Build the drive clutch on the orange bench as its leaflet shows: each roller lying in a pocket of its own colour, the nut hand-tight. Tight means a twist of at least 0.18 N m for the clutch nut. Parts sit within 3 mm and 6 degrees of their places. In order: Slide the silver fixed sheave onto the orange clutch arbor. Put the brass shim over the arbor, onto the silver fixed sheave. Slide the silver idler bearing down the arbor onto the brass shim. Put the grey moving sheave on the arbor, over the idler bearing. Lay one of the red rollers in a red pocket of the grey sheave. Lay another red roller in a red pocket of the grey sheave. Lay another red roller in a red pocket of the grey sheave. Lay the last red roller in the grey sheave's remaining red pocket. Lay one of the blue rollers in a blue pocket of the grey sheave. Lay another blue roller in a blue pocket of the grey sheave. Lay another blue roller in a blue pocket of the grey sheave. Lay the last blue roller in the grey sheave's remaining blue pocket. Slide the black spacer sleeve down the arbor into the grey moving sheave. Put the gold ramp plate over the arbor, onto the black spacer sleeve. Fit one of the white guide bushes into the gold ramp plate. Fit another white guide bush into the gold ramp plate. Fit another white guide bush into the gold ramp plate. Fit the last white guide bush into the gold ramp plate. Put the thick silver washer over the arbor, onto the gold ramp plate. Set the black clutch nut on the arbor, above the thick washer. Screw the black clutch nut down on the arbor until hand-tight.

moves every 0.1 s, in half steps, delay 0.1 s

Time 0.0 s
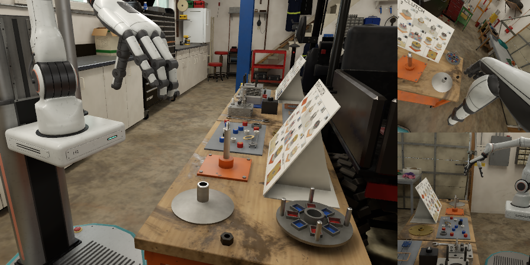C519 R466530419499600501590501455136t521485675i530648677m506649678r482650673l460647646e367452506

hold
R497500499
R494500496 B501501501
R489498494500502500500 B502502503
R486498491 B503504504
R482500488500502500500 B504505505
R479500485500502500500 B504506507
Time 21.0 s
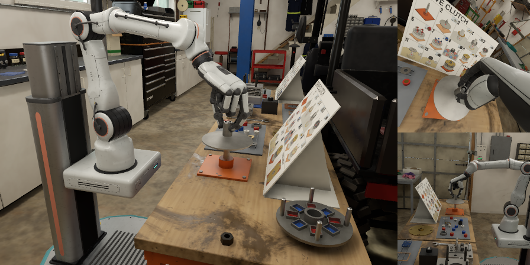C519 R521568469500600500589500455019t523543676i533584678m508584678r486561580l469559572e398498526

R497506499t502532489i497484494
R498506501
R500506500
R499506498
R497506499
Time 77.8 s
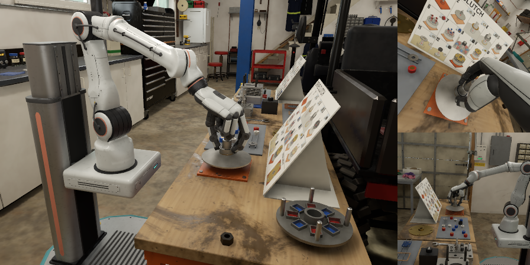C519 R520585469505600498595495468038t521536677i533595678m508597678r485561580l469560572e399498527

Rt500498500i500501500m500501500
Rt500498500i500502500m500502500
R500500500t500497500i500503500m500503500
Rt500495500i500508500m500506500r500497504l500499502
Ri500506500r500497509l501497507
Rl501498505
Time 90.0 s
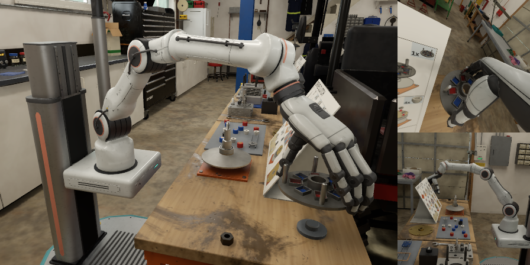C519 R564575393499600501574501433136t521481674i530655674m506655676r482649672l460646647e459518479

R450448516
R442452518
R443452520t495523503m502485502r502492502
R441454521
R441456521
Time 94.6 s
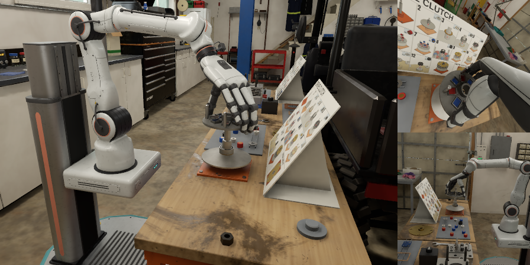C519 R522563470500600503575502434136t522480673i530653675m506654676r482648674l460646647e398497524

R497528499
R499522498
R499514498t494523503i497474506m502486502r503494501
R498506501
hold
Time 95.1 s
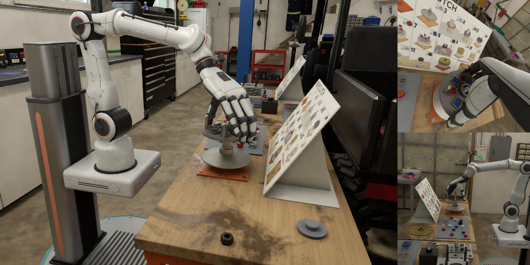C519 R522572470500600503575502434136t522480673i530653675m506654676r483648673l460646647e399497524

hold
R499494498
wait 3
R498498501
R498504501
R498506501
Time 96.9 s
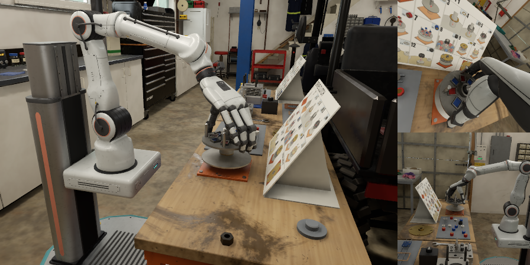C519 R522579470500600503575502434136t522480673i530653675m506654676r483648673l460646647e400497524

R497506499
R498506501
R500504500
hold
hold
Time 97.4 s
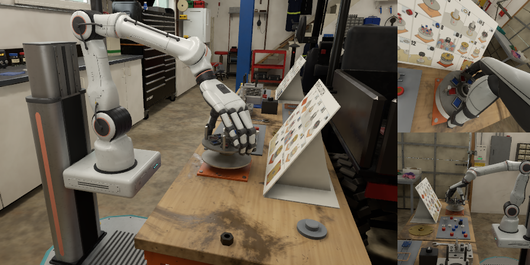C519 R522581470500600502575502434136t522480673i530653675m506654676r483648673l460646647e400497523

R500496500
hold
hold
hold
R500494500
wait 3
R500500500500500500500t497516503i497482505m501490501r501495501
Rt499505501i499495501m500497500r500499500
Rt500499500i500501500m500501500r500501500l500501500
Rt500499500i500501499m500501499r500502499l500502499
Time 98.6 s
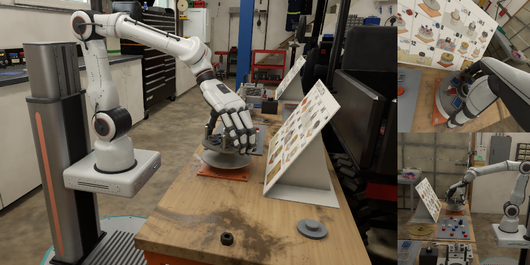C519 R522581470500600503575502434136t522479673i530653675m506654676r483648673l460646647e400497523

Rt500499500i500502499m500502499r501502499l500502498
Rt500499500i500504498m500503498r500503498l500504497
R497500499t501496498i500507495m500506496r500506497l500505497
Rt500491494i500512492m500509493r500510494l499514491
Rt500488492i500510492m500509491r500510493l499518487
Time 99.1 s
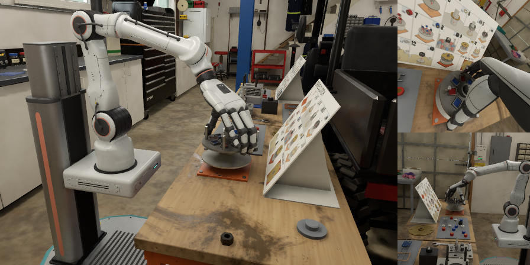C519 R522581470500600503575502434136t521476672i530657673m506657675r483652671l461645647e400497523

Rt500493494i500508494m500509493r500509494
Rt503498497i500502498m500504497r499507495l500506495
Ri500498501m500500501
Rt501502499m500497502
Rt497502499
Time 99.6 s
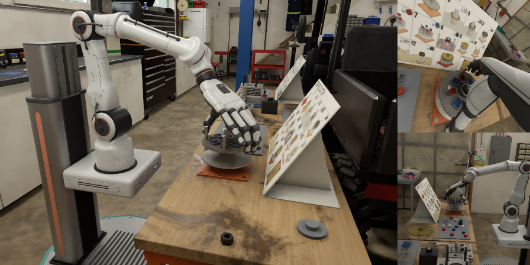C519 R522581470500600502575502434136t524466666i530668664m506668665r482666662l460664634e400497523

R500498500t497501500
R498490501
R497478499
R497458499
R500444500
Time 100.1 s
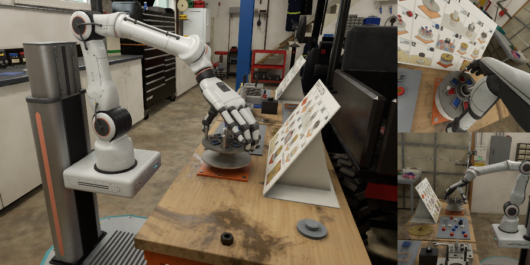C519 R522579470500600502575502434136t521467665i530666666m506666667r482667661l460664634e400497524

R500438500
R500440500
R500442500
R500448500
R500464500
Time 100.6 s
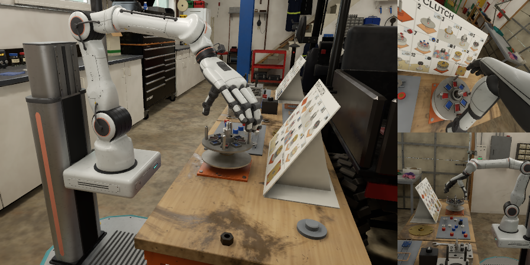C519 R522563470500600502575502433136t521467665i530666666m506666667r482667661l460664634e398497524

R500476500
hold
R499496498
hold
hold
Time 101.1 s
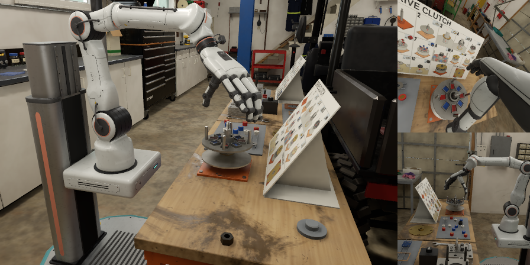C519 R522557470500600502575502434136t521467665i530666666m506666667r482667661l460664634e398497524

hold
Rt500502502i498497503m500487502r500497501
Rt501507506i495491507m500447498r499469505l500486509
Rt500512508i493486509m501410468r501411485l504442518
Rt502515508i494485507m503418448r503399446l509402489
Rt502511505i496490504m507454451r504432430l509412444
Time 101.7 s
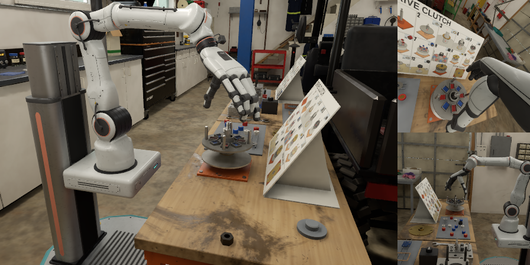C519 R522557470500600503575502434136t522473670i525659672m502608662r481625666l461642646e398497524

Rt500506503m503487470r503478450l505452440
Rm500496485r501498482l503493463
Rr501501496l502501489
Rr500500498l501501495
hold
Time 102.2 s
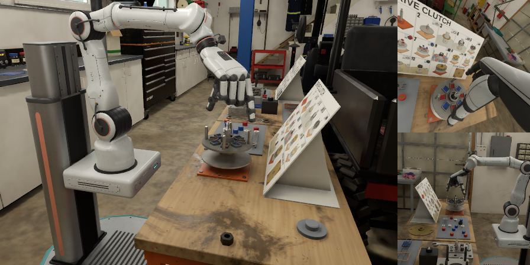C519 R522557470500600502575502434100t522484675i521649676m509562606r486557595l469555588e398497524

Rl501500498
hold
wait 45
R502500508503494501500t500506502i500491502
R505500515507484501500t500512501i500485502
R507500521509476500500t500514501i500483501
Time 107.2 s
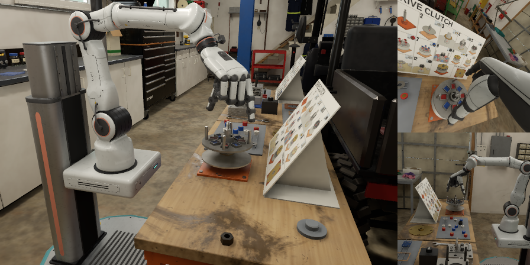C519 R522557471499600504577503436093t522488676i521643677m509562605r486557594l470555585e398497524

R509500524512470501500t500510499i500488500
R510500531513466500500t500509500i500488500
R510502531513466500500t500512500i500487500
R512500530513466500500t500513500i500488500
R512502530514466502500t500511500i500488500
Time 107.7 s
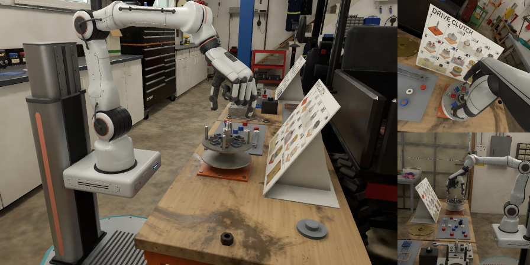C519 R524558479495599513592510462061t522508677i521619678m509562605r486557594l470555585e402497524

R512500530514466502500t500510500i500488500
R512500530516466501500t500510500i500488500
R512498530515466500500t500510500i500488500
R512500532516466501500t500510500i500488500
R512502532514468502500t500510500i500488500
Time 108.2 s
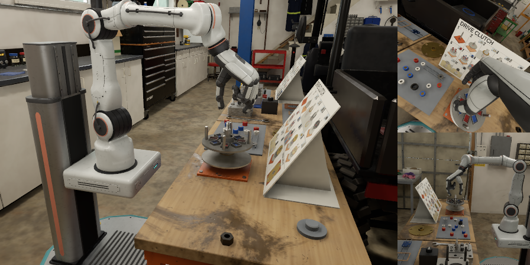C519 R527557488487597522599514496036t522524677i522601678m509562605r486557594l470555585e411496520

R513504529514468502500t500511500i500495500
R511510528516466501500t500511500i500496500
R512518525516466501500t499500500
R513526523514466502500t500506498i501489497m500500498r500501498l500501498
R511530519514468502500t500502500i500499500m500501500r500501500l500501500
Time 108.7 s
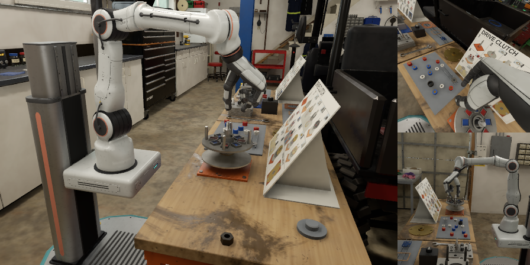C519 R530560496477593528595514529020t521536677i522592678m509562605r486557594l470555585e422496513

R511532519514466502500t500504500i499501500m500500501r500500501
R511530519514466502500t500502501r500500501l500500501
R512532521514466502500t500505499i500495499m499500500
R512530521514468502500t501515496i502484496m500500496r500500496l501500497
R512530521514468502500t500503500i500499500m500500499r500499500l501500500
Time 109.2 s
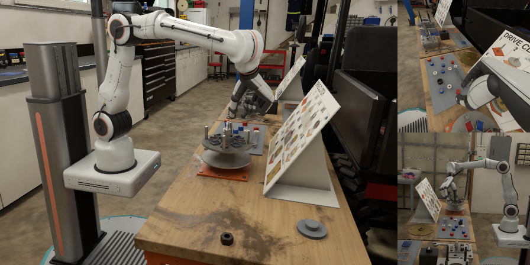C519 R533568500467590530582511557014t522541676i522590678m509562606r486557594l469556585e438500506

R512530521514468502500t499497501i499507501m500500501r500500501
R512532521514466502500
R513532523514466502500i499505501
R510534522512468503500
R509536520511470504500
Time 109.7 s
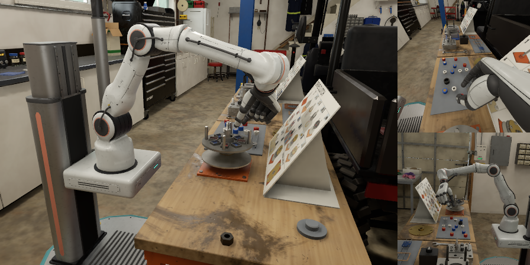C519 R537577506455585528556503582013t521542676i522590678m509562605r486557594l470556585e455507500

R506546513508480503500
R502556508505490502500
R497548503
R498536501
R497518499
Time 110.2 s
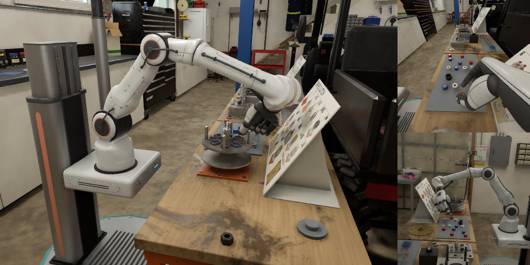C519 R538589509450582526545499589013t521542676i522591678m509562605r486557594l470556585e465514498

hold
hold
hold
hold
R500502500
R500506500
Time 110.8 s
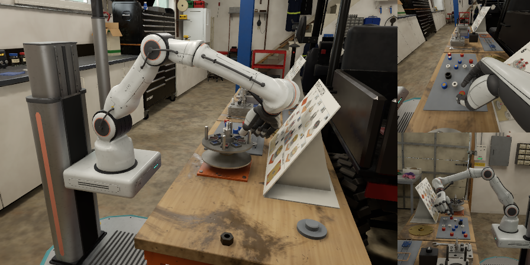C519 R537592508450583526545499589013t521542676i522591678m509562605r486557594l470556585e465514497

R497508499
R497508499
R497508499
R500508500499500498500
R500508500
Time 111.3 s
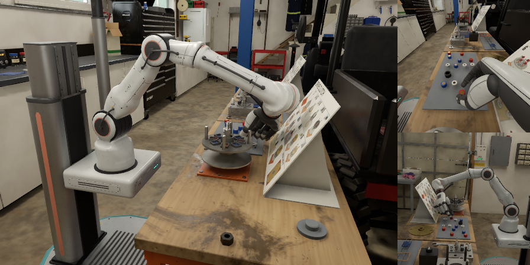C519 R538594508450583526545499589013t521542676i522591678m509562605r486557594l470556585e466515497

R497506499
R497506499
R497508499
R498508501
R498508501
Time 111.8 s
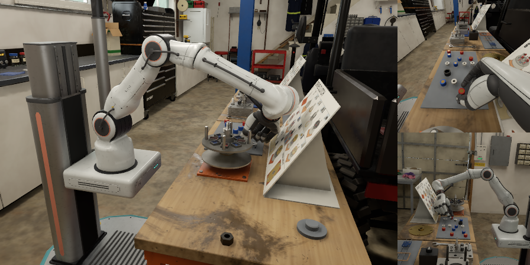C519 R538597508450583526545499589013t521542676i522591678m509562605r486557594l470556585e466515497

hold
hold
R499498498501500497500
hold
R497498499500500500500
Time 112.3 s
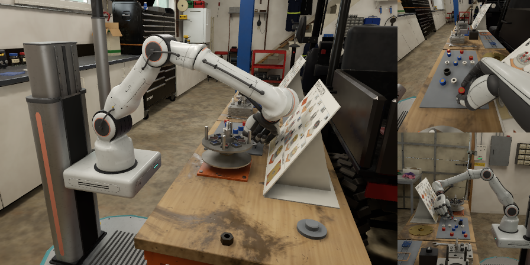C519 R538598508451583526545499589013t521542676i522591678m509562605r486557594l470556585e466515497

Rt500502500i500498500
Rt500504500i500496500
Rt500504500i500495500
Rt500504500i500495500
Rt500499500i500499500
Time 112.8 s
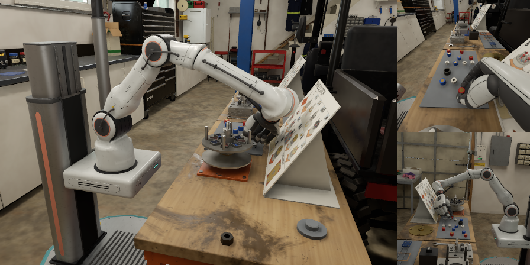C519 R538598508451583526545499589008t521545676i522587678m509562605r486557594l470556585e466515497

Rt501504499i501496499m500500499r500500499l500500499
Rt501509498i502491497m500500496r500500496l500500496
Rt501512496i502488496m500500495l501500496
Rm500500495r500500496l501501496
Rt501512497i501489497m500500495r500500496l501501496
Rm500500496r500500496
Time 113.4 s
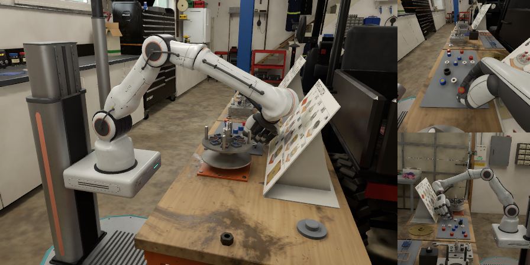C519 R538598508451583526545499589006t521546676i523585678m509562600r486557590l470556581e466515497

Rm500500496r500501496l500501497
Rm500500496r500501496l500501497
hold
Rm500500496r500501496l500501497
Rm500500496l500501497
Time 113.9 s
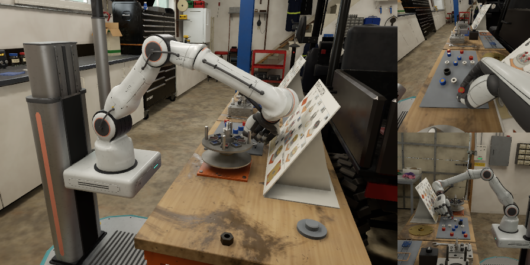C519 R538598508451583526545499589006t521546676i522585678m509563594r486558583l469558575e466515497

hold
R498496501m500501497r499502498
R498478501
R498462501497500499500
R500460504491506495500
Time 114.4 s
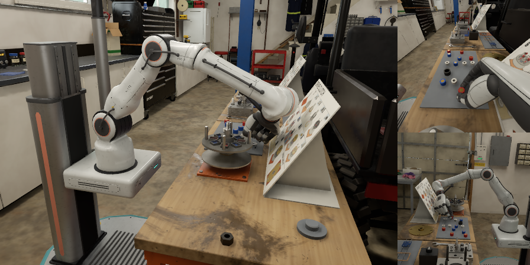C519 R538596508451583526545499589007t521546676i522585678m509564589r486560580l469559572e466515497

R503470512483512492500
R505482515478514490500
R506492517474516488500
R506496517472518487500
R504496518472518487500
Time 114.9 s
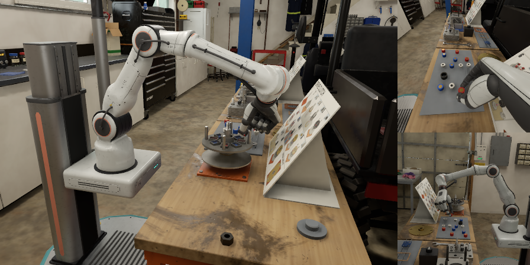C519 R539590511459590517555510583007t521547676i522585678m509564589r486560580l469559572e456507503

R504496518471518485500
R506496517471518485500
R507494519471518485500
R506496522471518485500
R505498520471518485500
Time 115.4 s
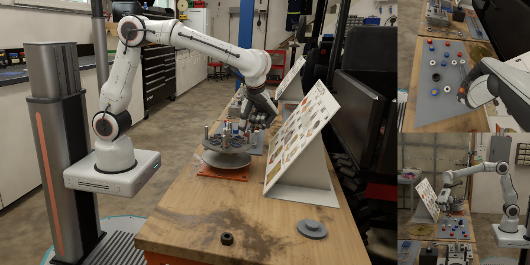C519 R542590515469595500568522570007t521547676i522585678m509564589r486560580l469559572e442500512

R506498517474518486500
R507498519473518484500
R507498519471518485500
R505498520472518487500
R507498519472518487500
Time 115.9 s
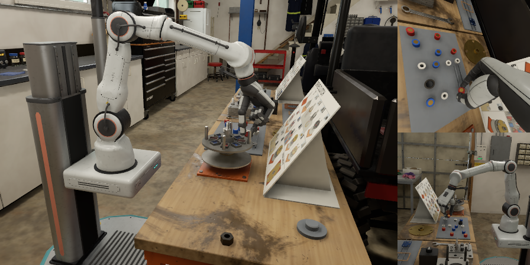C519 R544590520480595477583529547007t521547676i522585678m509564589r486560580l469559572e432497517

R509500520470516487500
R507500521470516487500
R507500519472516487500
R508500518472516487500
R508502518470518487500
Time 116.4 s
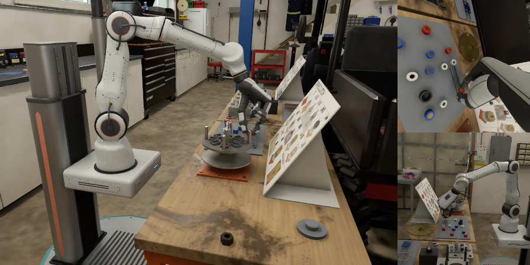C519 R547590524485589456593528524007t521547676i522585678m509564589r486560580l469559572e430497521

R509504520470518487500
R509504520470518487500
R510502517470518487500
R512502516471518489500
R510504517469518490500
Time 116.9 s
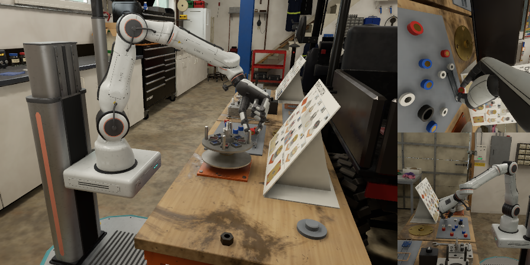C519 R550591529485576437598520501007t521547676i522585678m509564589r486560580l469559572e437499527

R509504515468518488500
R509504515471518489500
R509508514473516490500
R507514510477512493500
R502520504486508498500
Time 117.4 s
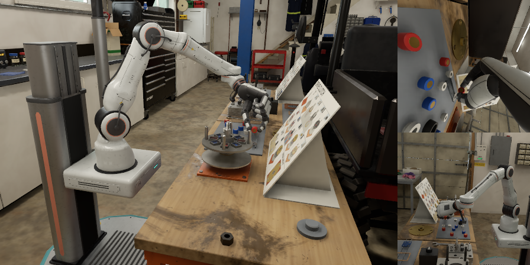C519 R553592533481561423598506481007t521547676i522585678m509564589r486560580l469559572e450506538

R497524499
R497516497
hold
hold
R499498498
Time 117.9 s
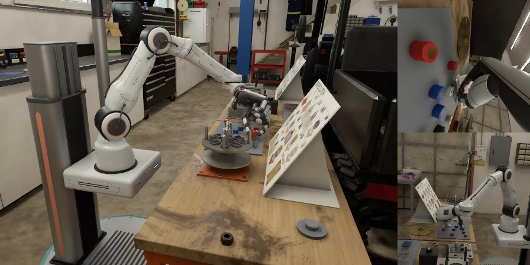C519 R554596533479556420597504477007t521547676i522585678m509564589r486560580l469559572e455509542

hold
R497500499
R497502499
R499506498
R499506498
R499506498
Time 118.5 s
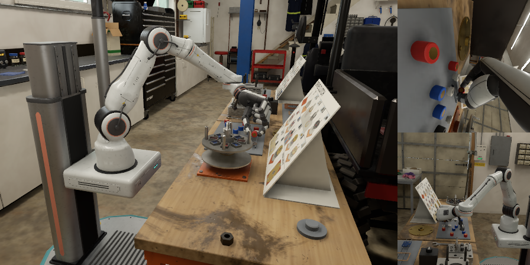C519 R554597534479556420597504477007t521547676i522585678m509564589r486560580l469559572e455509542

R499506498
R498506496501500497500
R498506496
R499504498
R499506498
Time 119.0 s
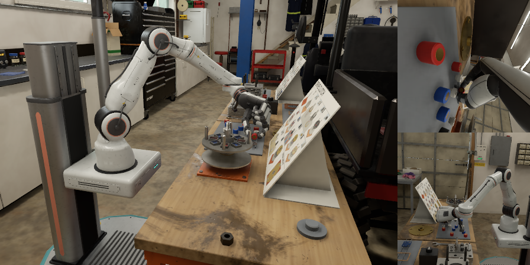C519 R554599533479556420597503477007t521547676i522585678m509564589r486560580l469559572e456510542

R497498499
hold
hold
R499498498
hold
hold
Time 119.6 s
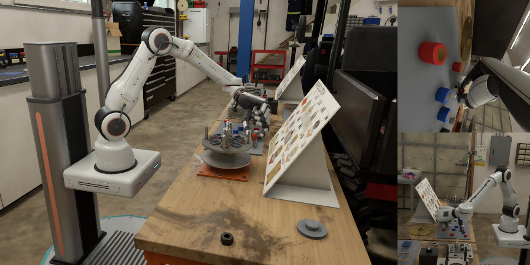C519 R554599533479556420597503477007t521546676i522585678m509564589r486560580l469559572e456510542

Rt501509498i501492498r500501500
Rt500503499i500497499
Rt500499500i500501500r500499500
Rt500499500i500501500r500499500
Rt500498500i500502500
Rt500498500i499502500
hold
Ri500501500
R497496499i500501500m500498504r500499503l500499502
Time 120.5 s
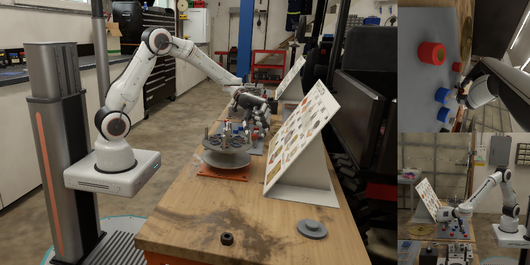C519 R554599533479556420597503477012t521543677i522588678m509564589r486559580l469559572e456510542

R497482499i500501500m500499506r500499505l500499505
R497466499501498502500m500496508r500499505l500498504
R497464497506490504500m500500510r500499509l501498507
R494470496511482506500l501498506
R493480494516476510500m499501504r500499506l500500504
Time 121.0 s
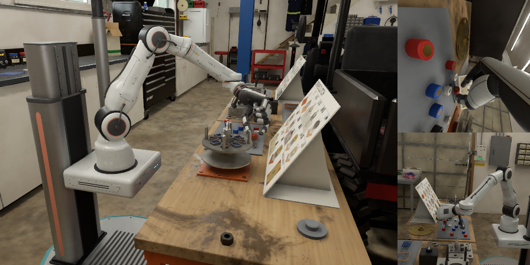C519 R554594533481557420598505481011t521543677i522590678m509560598r486558587l469557578e453507540

R493486494518472511500m499500503r500500503l501500502
R493490494520472510500m499500503r500500502l501500502
R493490494522472510500
R495492494522470510500m500501502
R494490492520470510500l500500501
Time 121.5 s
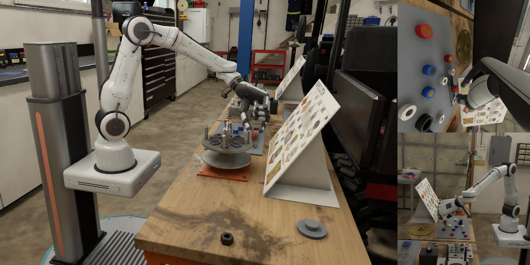C519 R553591532494568427598517507012t521543677i522590678m509561604r486557593l470556584e440500530

R494490492520472510500
R495490494522472510500
R494492492523472511500
R496492491523472511500
R497492493521470512500
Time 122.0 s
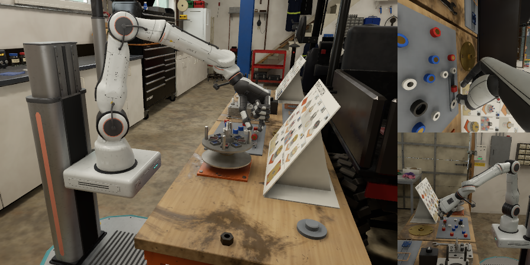C519 R553590531505580440590523537012t521543677i522590678m509562605r486557594l470556585e429497522

R497494493520472510500
R498496492520472510500
R498498492521472512500
R499500494521472512500
R499500494521472512500
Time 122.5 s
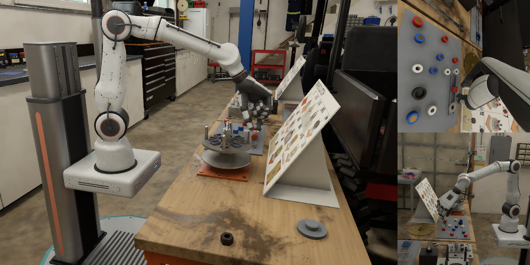C519 R552589530510590457573523564012t521543677i522590678m509562605r486557594l470556585e426496519

R499502494521472512500
R499502494522472514500
R499504494522472514500
R499502494521472512500
R500502496521470512500
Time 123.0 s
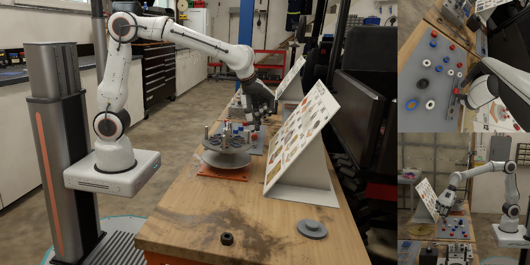C519 R553590530509597477551516585012t521543677i522590678m509562605r486557594l470556585e434498517

R500502496519470513500
R502504495519474513500
R500504496517478512500
R498504496513484509500
R498502496508488507500
